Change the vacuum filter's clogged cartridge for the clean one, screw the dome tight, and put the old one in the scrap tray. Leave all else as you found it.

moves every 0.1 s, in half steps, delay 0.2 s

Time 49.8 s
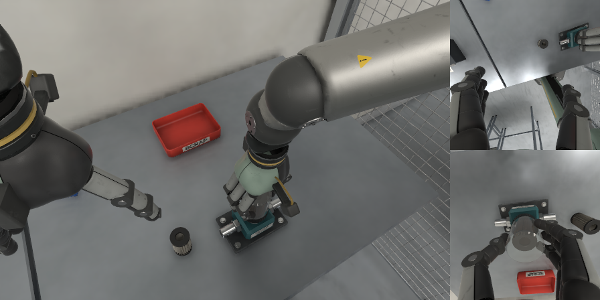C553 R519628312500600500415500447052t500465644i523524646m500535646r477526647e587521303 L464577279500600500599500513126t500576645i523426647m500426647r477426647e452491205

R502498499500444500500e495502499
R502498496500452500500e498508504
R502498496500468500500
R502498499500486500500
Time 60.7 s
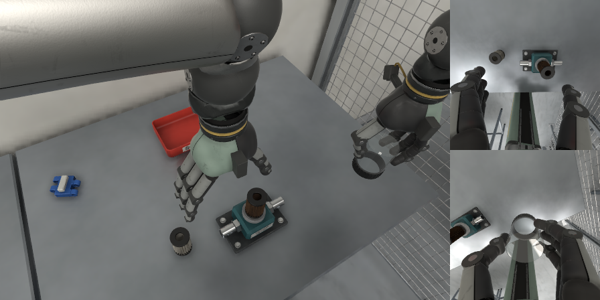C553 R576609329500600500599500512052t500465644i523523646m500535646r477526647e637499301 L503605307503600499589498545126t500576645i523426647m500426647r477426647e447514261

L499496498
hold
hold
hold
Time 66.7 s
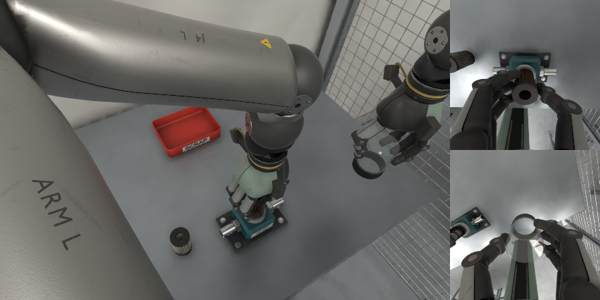C553 R576609329500600500599500512052t500465644i523523646m500535646r477526646e637499301 L519630313500600500589500546035t500527646i523483647m500474646r477483647e461523283

L501496497i500501500r500505500
L501494497r500505500
L501492497t500493498i500503499m500504499r500502499
L502490496t500486495i500508497m500508497r500505497e504490500
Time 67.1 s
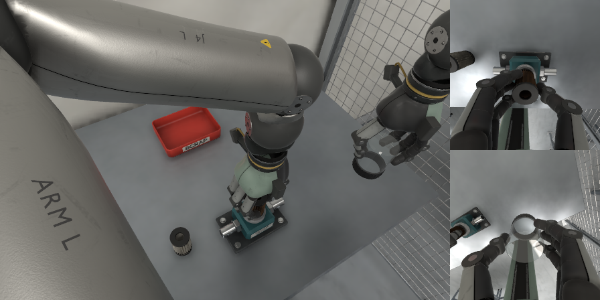C553 R576609329500600500599500512052t500465644i523523646m500535646r477526646e637499301 L519630312500600500589500546036t500528646i523487647m500474647r477488647e461523283

L503490498t500482494i500510496m500509497r500506496
L502488499t500484495r500507497
L503486501
L503482501
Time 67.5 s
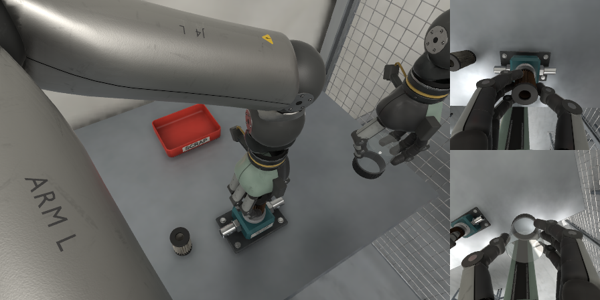C553 R576609329500600500599500512052t500465644i523523646m500535646r477526646e637498302 L519629312500600500589500546032t500525645i523488647m500476646r477489646e462521282

L502482499
L502478499
L502476499
L502476499
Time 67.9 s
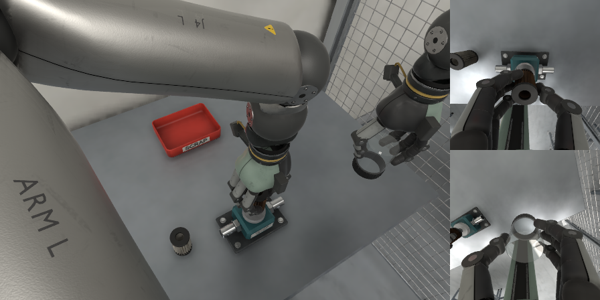C553 R576609329500600500599500512052t500465644i523523646m500535646r477526646e637498302 L519626313500600500589500546032t500525645i523488646m500475646r477489646e462520281

L501478497
L499478498
L499478498
L501484497
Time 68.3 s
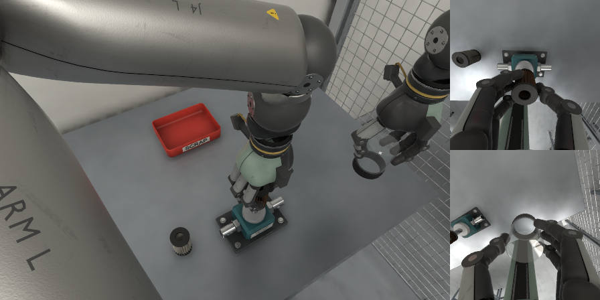C553 R576609329500600500599500512052t500465644i523523646m500535646r477526646e637498302 L520621313500600500589500546032t500525645i523488646m500475646r477489646e461517279

hold
hold
hold
L491496512
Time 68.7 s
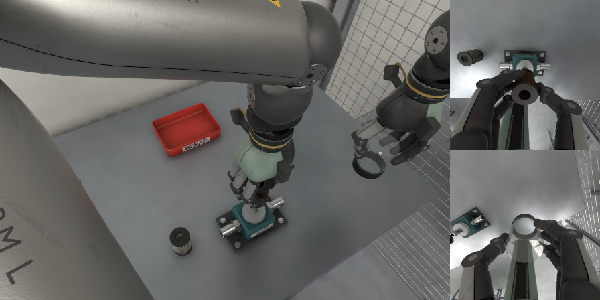C553 R576609329500600500599500512052t500465644i523523646m500535646r477526646e637498302 L519618313500600500589500546032t500525645i523488646m500475646r477489646e461516278

L481492526
L474490534
L471488536
L468490540e504496500
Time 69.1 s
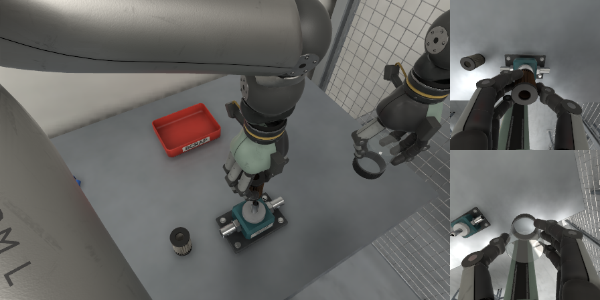C553 R576609329500600500599500512052t500465644i523523646m500535646r477526646e637498302 L517617317500600500589500546032t500525645i523488646m500475646r477489646e460516278

L469494545
L465494551
L460496557
L461500559
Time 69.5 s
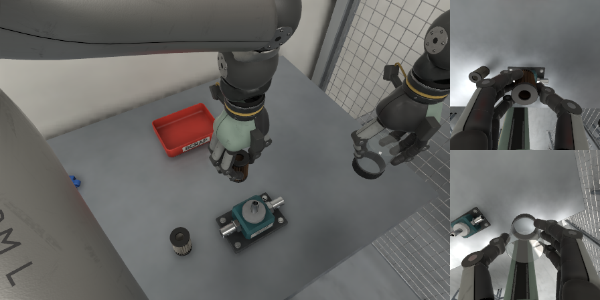C553 R576609329500600500599500512052t500465644i523523646m500535646r477526646e637499301 L509616327500600500589500546032t500525645i523488646m500475646r477489646e460516277

L462504560
L458508563
L455512565
L455514565t500484495i500510496m500509498r500508497
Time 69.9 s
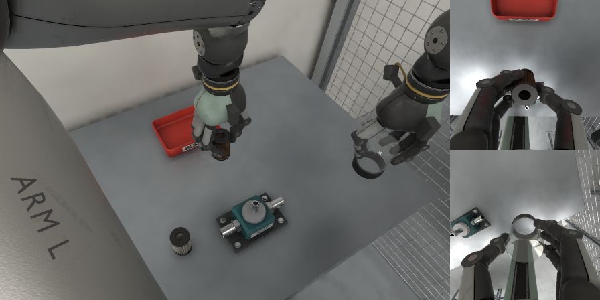C553 R576609329500600500599500512052t500465644i523523646m500535646r477526646e637499301 L500616340501600500589500546032t500525645i523488646m500475646r477489646e462517280

L457518564e528534535
L457516564
L457516561t500482494m500510498r500508497
L461518556t500481493i500511495m500511497r500509496
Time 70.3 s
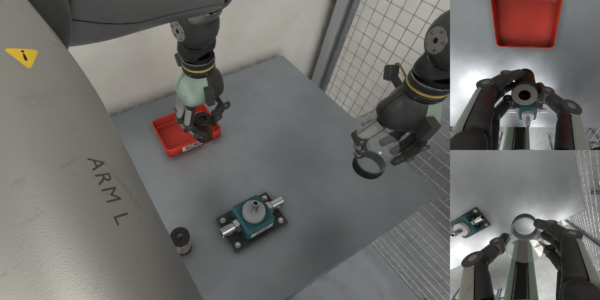C553 R576609329500600500599500512052t500465644i523523646m500535646r477526646e637499301 L490620355501600499589500546032t500525645i523488646m500476646r477489646e467522286

L465522551t500480493e544552539
L471522545i500512496m500512497r500510496
L474524542
L475520536501500502500t500479492i500512495
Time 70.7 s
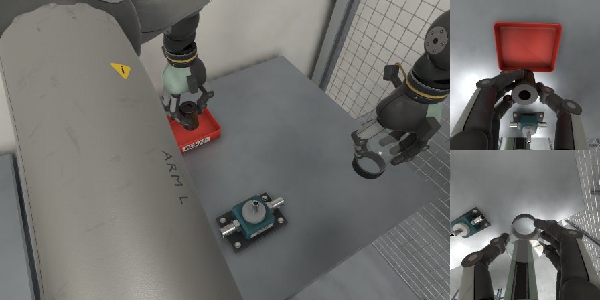C553 R576609329500600500599500512052t500465644i523523646m500535646r477526646e637499301 L481625367501600500589500546031t500525645i523488646m500476647r477490646e475530294

L475520529
L486530515
L499542503
L501546495
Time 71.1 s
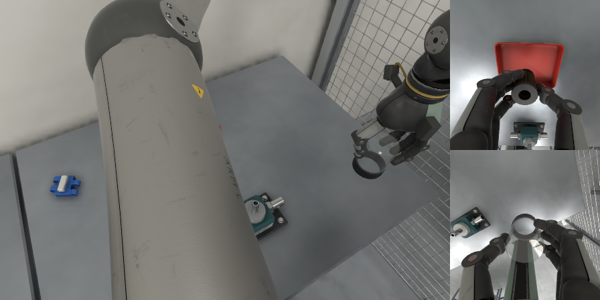C553 R576609329500600500599500512052t500465644i523523646m500535646r477526646e637499301 L475630375500600499589500546031t500525645i523488646m500476647r477490646e486540300

L499542494
L499536494
L501524497
L502512496
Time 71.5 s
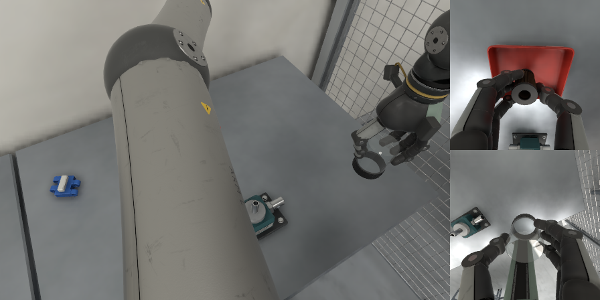C553 R576609329500600500599500512052t500465644i523523646m500535646r477526646e637499301 L475640375500600499589500546031t500525645i523488646m500476647r477490646e487547301

Ri500483494r500482494
hold
hold
hold
hold
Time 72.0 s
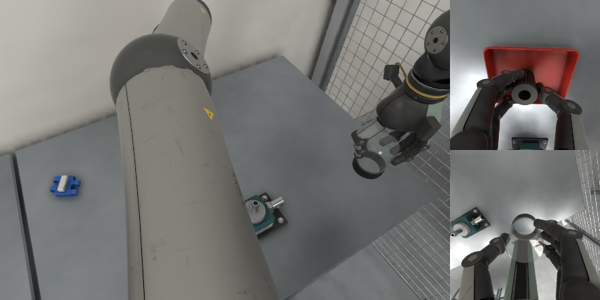C553 R576609329500600500599500512052t500465644i523523646m500535646r477526646e637499301 L475643376500600500589500546031t500525645i523488646m500476647r477490646e487550302

L502496492
hold
hold
hold
L500502496
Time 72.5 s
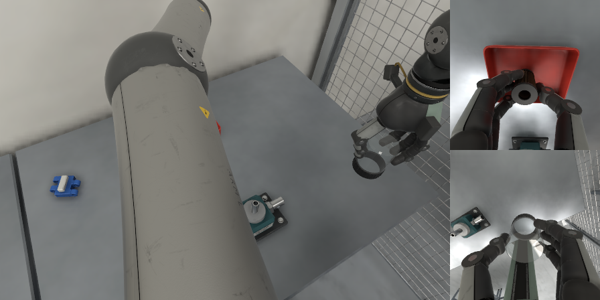C553 R576609329500600500599500512052t500465644i523523646m500535646r477526646e637499301 L475643375500600500589500546031t500525645i523488646m500476647r477490646e487549301

L501506497
L502506496
L503506493
L502506492
L500504493
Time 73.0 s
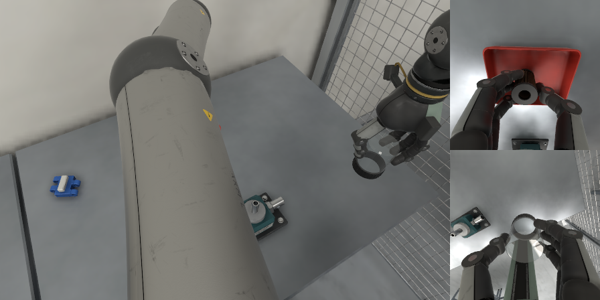C553 R576609329500600500599500512052t500465644i523523646m500535646r477526646e637499301 L475644376500600500589500546031t500525645i523488646m500476647r477490646e487550301

L501502495
hold
hold
Lt500484495i500509497m500509498r500507498
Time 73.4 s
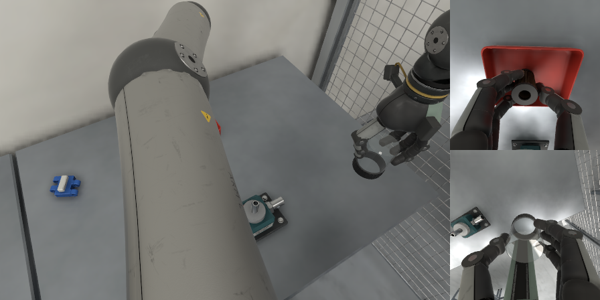C553 R576609329500600500599500512052t500465644i523523646m500535646r477526646e637499301 L475645375500600500589500546031t500525645i523489646m500476647r477490646e487551301

Lt500495499i500503499m500503499r500502499
Lt500501500i500499500m500499500r500499500
hold
Li500499500m500499500r500499500
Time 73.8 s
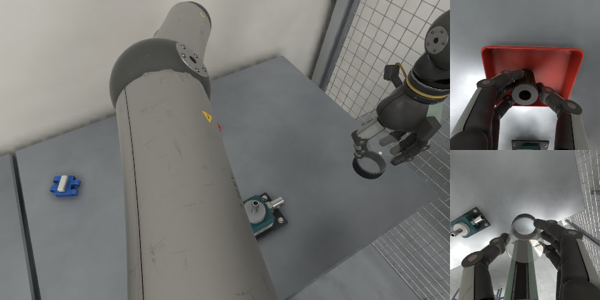C553 R576609329500600500599500512052t500465644i523523646m500535646r477526646e637499301 L475645375500600500589500546033t500526645i523488647m500475647r477489646e487551301

Lt500500499i500499500m500499500r500499500
Lt500502500i500497500m500497500r500497500
Lt500507500i500491500m500494500r500490500
Lt500512500i500483500m500491500r500482500
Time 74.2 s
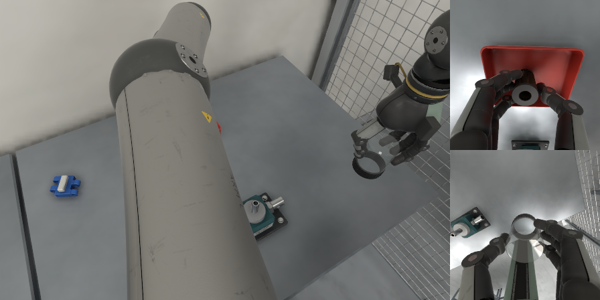C553 R576609329500600500599500512052t500465644i523523646m500535646r477526646e637499301 L475645375500600500589500546036t500527645i523486647m500474647r477488646e487551301

Lt500512500i500481500m500489500r500480500
Lt500512500i500483500m500489500r500482500
Lt500511500i500486500m500488500r500486500
Lt500510500i500489500m500490500r500489500
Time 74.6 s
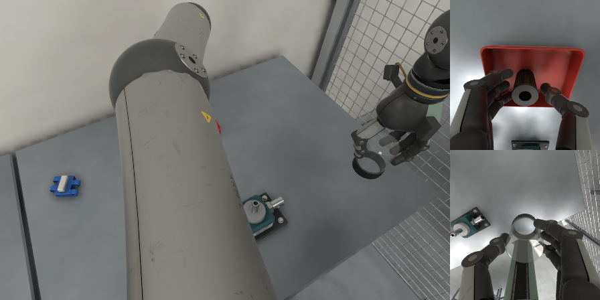C553 R576609329500600500599500512052t500465644i523523646m500535646r477526646e637499301 L475645375500600500589500546056t500538645i523469647m500464647r477469647e487551301

Lt500506500m500495500
Lt500502500m500499500
Lt500499500m500501500
Lt500498500m500502500
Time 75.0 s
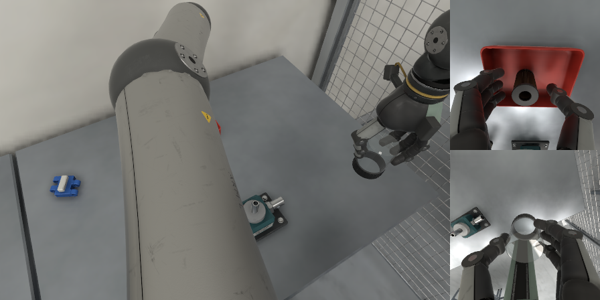C553 R576609329500600500599500512052t500465644i523523646m500535646r477526646e637499301 L475645375500600500589500546076t500548645i523456647m500454647r477457647e487551301

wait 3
L502488496t500497500i500503500m500503500r500503500
L501476497i500501500m500501500r500502500
L502456496t500490500i500505500m500505500r500505500
L504444491t500498500i500502500m500502500r500501500
L501444483t500494500i500504500m500504500r500504500
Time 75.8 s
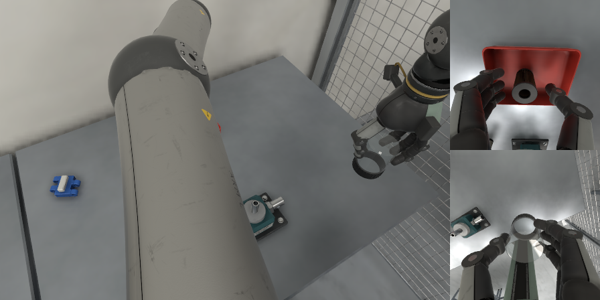C553 R576609329500600500599500512052t500465644i523523646m500535646r477526646e637499301 L475643376500600500589500546070t500545645i523457647m500457647r477458646e487549301

L501456471t500502500i500499500m500500499r500499500
L503468454i500499500r500499500
L505478439m500499500
L507486423
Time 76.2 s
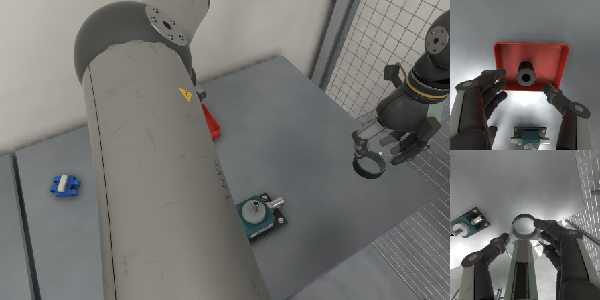C553 R576609329500600500599500512052t500465644i523523646m500535646r477526646e637499301 L475632373500600500589500546062t500540645i523460647m500460647r477461647e482540299

L512492411
L512494408
L511494409
L510496408
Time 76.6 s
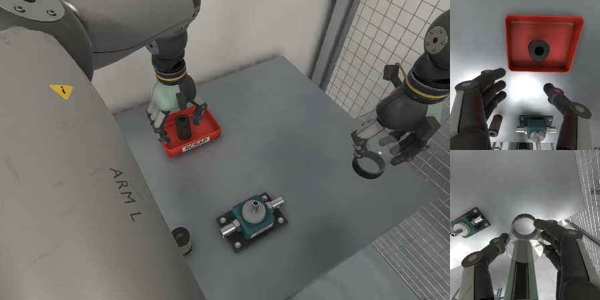C553 R576609329500600500599500512052t500465644i523523646m500535646r477526646e637499301 L477629358500600500589500546065t500542645i523459647m500459647r477459646e464532287

L508498409
L505498411
L505498411
L509498410
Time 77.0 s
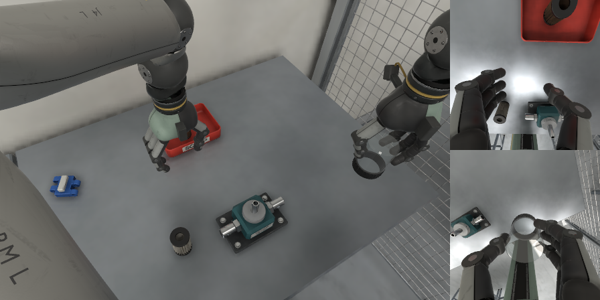C553 R576609329500600500599500512052t500465644i523523646m500535646r477526646e637499301 L479629338500600501589500546065t500542645i523459647m500459647r477459646e450530275

L512500408
L511500409
L509500410
L507506419
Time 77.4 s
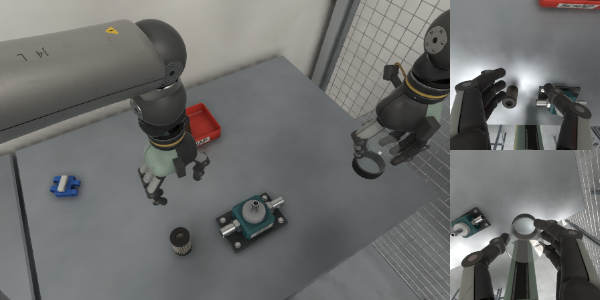C553 R576609329500600500599500512052t500465644i523523646m500535646r477526646e637499301 L480629319500600500589500546065t500542645i523459647m500459647r477459646e440531262

L506514433
L505524450
L505532466
L504536484e499510505
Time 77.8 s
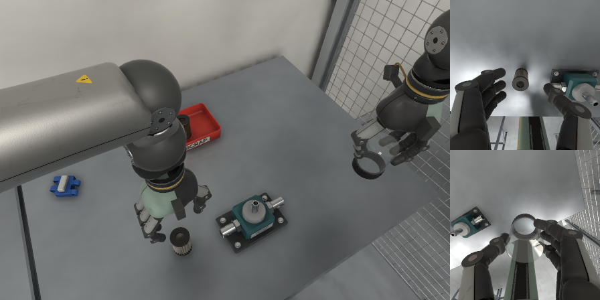C553 R576609329500600500599500512052t500465644i523523646m500535646r477526646e637499301 L481631302500600500589500546065t500542645i523459647m500459647r477459646e434535252

L503536493
L503534498
L503534498
L503528498
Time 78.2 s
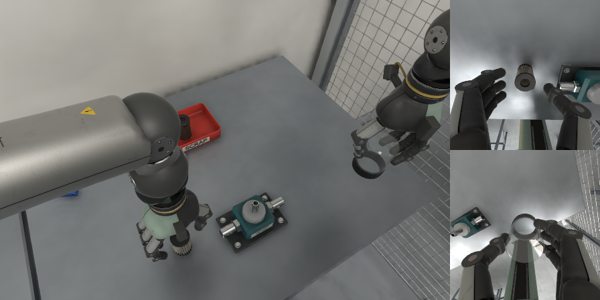C553 R576609329500600500599500512052t500465644i523523646m500535646r477526646e637499301 L482639297500600500589500546065t500542645i523459647m500459647r477459646e433538251

L502520496
L502512496
hold
hold
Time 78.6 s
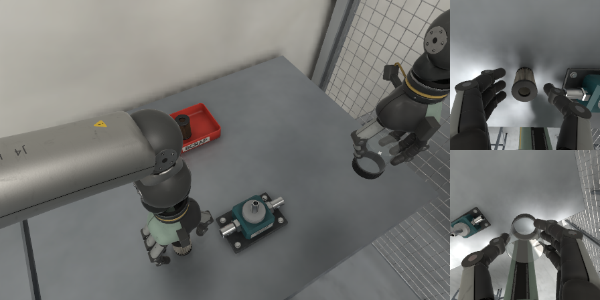C553 R576609329500600500599500512052t500465644i523523646m500535646r477526646e637499301 L482645297500600500589500546065t500542645i523459647m500459647r477459646e434540253

hold
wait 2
L501498502
L502498503
hold
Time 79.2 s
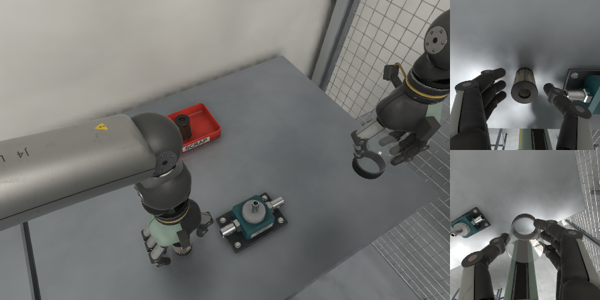C553 R576609329500600500599500512052t500465644i523523646m500535646r477526646e637499301 L482646297500600500589500546065t500542645i523459647m500459647r477459646e434541254

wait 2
Lt500497500i500503500m500504500r500504500
Lt500495500i500505500m500505500r500505500
Lm500505500r500505500
Lt500495500i500505500m500505500r500505500
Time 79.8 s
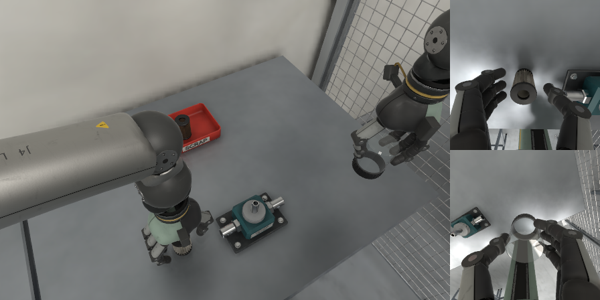C553 R576609329500600500599500512052t500465644i523523646m500535646r477526646e637499301 L482646298500600500589500546063t500541645i523460647m500461647r477461647e434541254

Lt500495500i500505500m500505500r500505500
Lt500495500i500505500m500505500r500505500
Lt500495500i500505500m500505500r500505500
Lt500495500i500506500m500505500r500505500
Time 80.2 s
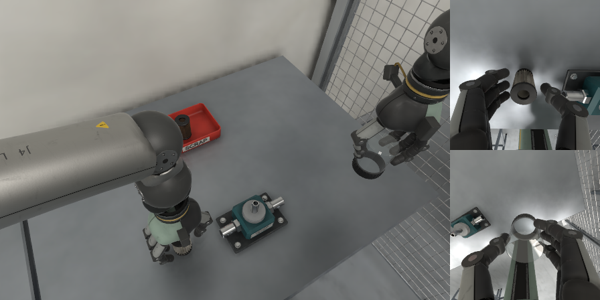C553 R576609329500600500599500512052t500465644i523523646m500535646r477526646e637499301 L482646298500600500589500546051t500536645i523466647m500466647r477467647e434541254

Lt500495500i500506500m500505500r500505500
Lt500495500i500506500m500505500r500505500
Lt500495500i500506500m500505500r500505500
Lt500495500i500506500m500505500r500505500
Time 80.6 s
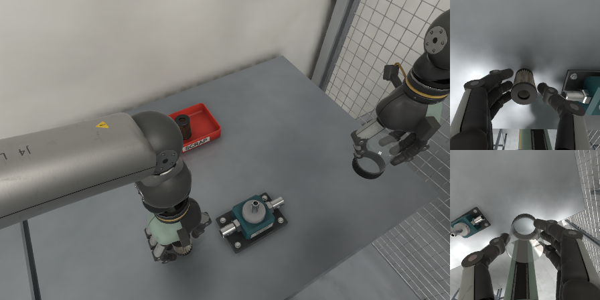C553 R576609329500600500599500512052t500465644i523523646m500535646r477526646e637499301 L482646298500600500589500546041t500530645i523473647m500472647r477472647e434541254

Lt500498500i500506500m500502500r500505500
Lt500500499i500506500m500500499r500505500
Li500506500r500505500
Rr500483495 Li500506500m500501500r500505500
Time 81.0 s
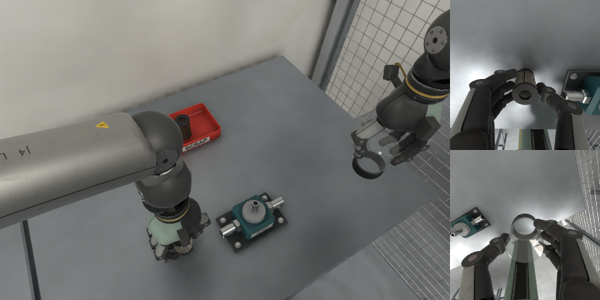C553 R576609329500600500599500512052t500465644i523523646m500535646r477526646e637499301 L482646298500600500589500546035t500528645i523480647m500474647r477478647e434541254

Li500506500m500500501r500505500
Li500506499r500505500
Lt500501501i500506500r500505500
L501494497i500506500r500505500
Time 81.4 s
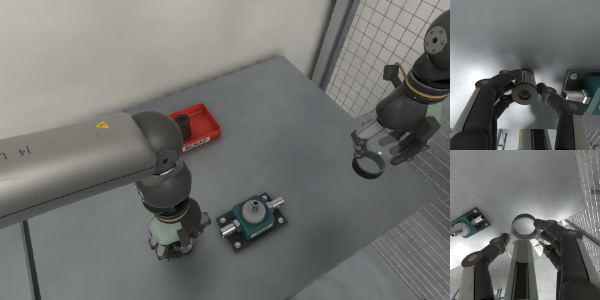C553 R576609329500600500599500512052t500465644i523523646m500535646r477526646e637499301 L482646298500600500589500546037t500528644i523487647m500473647r477484647e434541254

L501488497i500500499m500500499r500505500
L501476497i500499499r500506500
L502462496r500506499
L508448498r500506499
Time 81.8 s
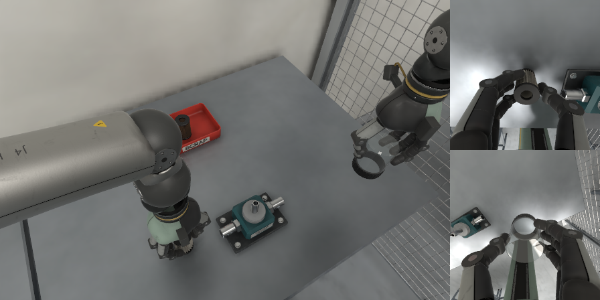C553 R576609329500600500599500512052t500465644i523523646m500535646r477526646e637499301 L482644298500600500589500546039t500530646i523490647m500474647r477489647e434540253

L514436501t500492498i500504499m500504500r500502499
L522432505t500484495i500508497m500507498r500504497
L536432509t500479492i500512495m500510497r500507496
L548436513t500482494r500506497
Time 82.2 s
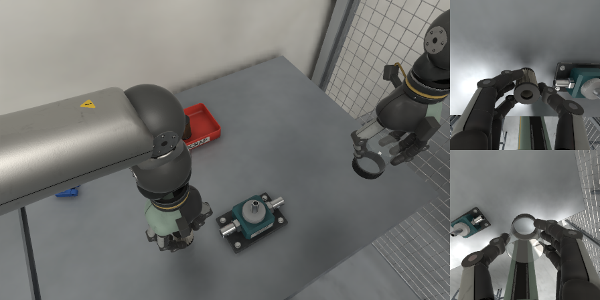C553 R576609329500600500599500512052t500465644i523523646m500535646r477526646e637499301 L484633298500600500589500546035t500528645i523489647m500475646r477493646e433537251

L554446516t500483494i500514494m500510497e536450541
L559460520t500485495i500513494r500501500e544444546
L556478520t500488496i500511495m500508498r500498501
L556488520t500488497
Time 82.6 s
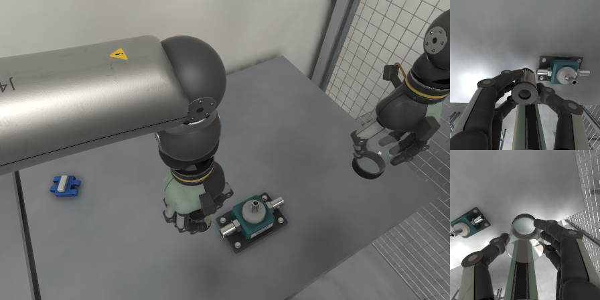C553 R576609329500600500599500512052t500465644i523523646m500535646r477526646e637499301 L494620301500600500589500546032t500525644i523489646m500476646r477497644e438528257

L556492520
L556494520
L555492521
L555496521
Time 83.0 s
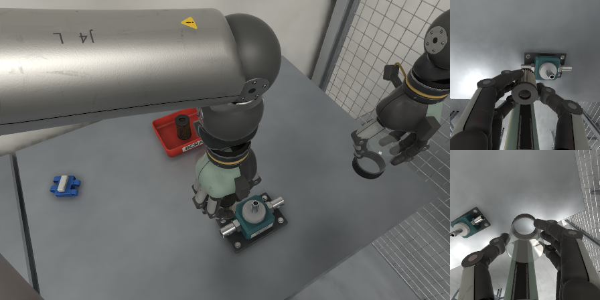C553 R576609329500600500599500512052t500465644i523523646m500535646r477526646e637499301 L506618306500600500589500546032t500526644i523489646m500476646r477496645e447522267

L556502520e546490542
L547508516
L531510509
L516510504
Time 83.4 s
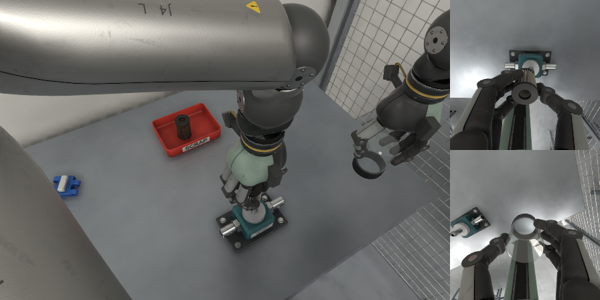C553 R576609329500600500599500512052t500465644i523523646m500535646r477526646e637499301 L517618311500600500589500546032t500526644i523489646m500476646r477496645e456520276

hold
Li500512495r500498501
hold
hold
